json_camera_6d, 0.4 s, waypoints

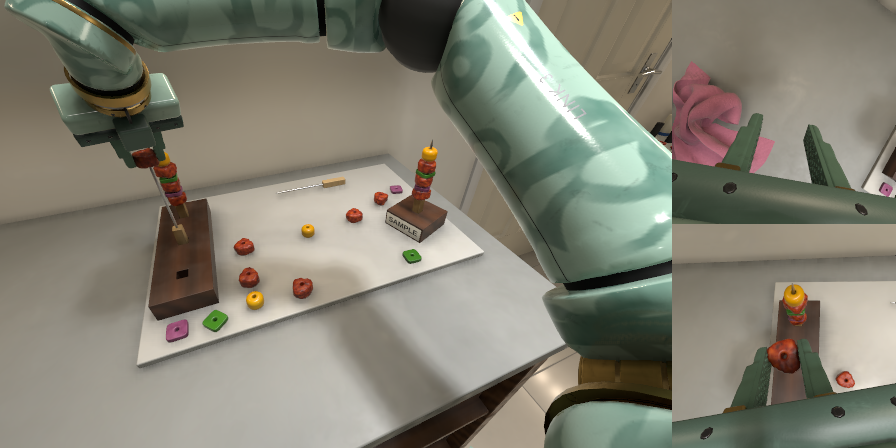R -280 -101 420, -34 35 87, 81 -37 46, 29. L -548 58 170, -29 50 82, 74 -42 52, 44. Base. Head -37 39. Camera 402, 0 -78 -62
{"right": {"position": [-0.280, -0.101, 0.420], "rotation": [-0.480, -0.864, 0.154, 0.807, -0.366, 0.464], "gripper": 0.029}, "left": {"position": [-0.548, 0.058, 0.170], "rotation": [-0.607, -0.754, 0.251, 0.742, -0.424, 0.520], "gripper": 0.044}, "base": [0.000, 0.000, 0.000], "head": [-0.651, 0.673]}

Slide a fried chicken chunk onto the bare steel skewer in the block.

{"right": {"position": [-0.280, -0.063, 0.451], "rotation": [-0.481, -0.864, 0.146, 0.805, -0.370, 0.464], "gripper": 0.024}, "left": {"position": [-0.548, 0.057, 0.170], "rotation": [-0.606, -0.755, 0.251, 0.742, -0.421, 0.522], "gripper": 0.044}, "base": [0.000, 0.000, 0.000], "head": [-0.650, 0.673]}
